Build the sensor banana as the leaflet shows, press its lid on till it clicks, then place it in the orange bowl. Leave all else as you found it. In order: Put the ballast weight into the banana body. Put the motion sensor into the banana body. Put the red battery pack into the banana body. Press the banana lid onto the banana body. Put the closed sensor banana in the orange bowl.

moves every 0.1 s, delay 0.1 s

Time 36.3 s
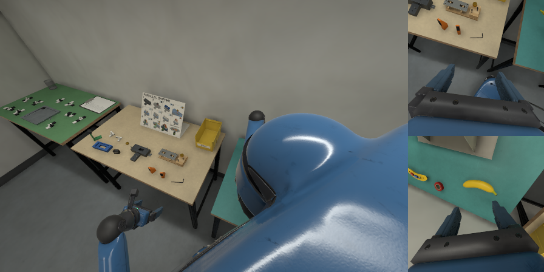C546 R584675403535593504407536494072e541640326 L438677311516582555596500471094e450655206

hold
R500502500 L500502500
R501508500e500508500 L501507500e500508500
R501514500e500516500 L501514500e500516500
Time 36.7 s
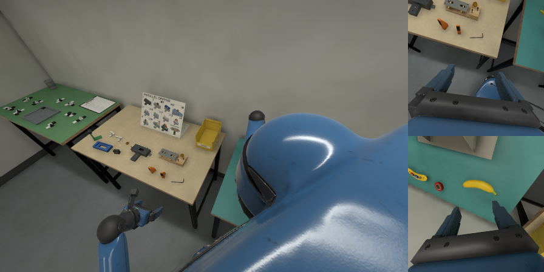C546 R584676403536593504407536494072e542641326 L438678311516582555596500471094e451656206

R500519500e500520500 L500520500e500520500
R499524500e500521499 L499524500e500520499
R499526500e500521499 L499525500e500520498
R500522500e500520499 L500522500e500520499
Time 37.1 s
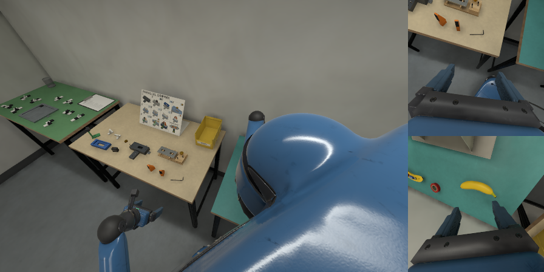C546 R584677403535593503407536494072e541642326 L438679311516582555596500471094e451656206

R500519500e500520500 L500519499e500520500
R500519499e500520500 L500519499e500520500
R500519500e500520500 L501519500e500520500
R500519500e500520500 L500519500e500520500
